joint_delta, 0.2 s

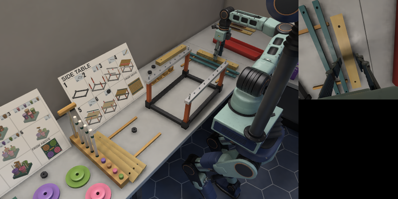R joints 93 76 87 87 -76 88 -5, 393 -417 52, 0 1 -100, -1 -100 -1, 52. Torso joints 276. Base. Camera -172 908 880, 49 -55 -67, -75 -67 0

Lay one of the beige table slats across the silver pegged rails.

R498507497501494497502500
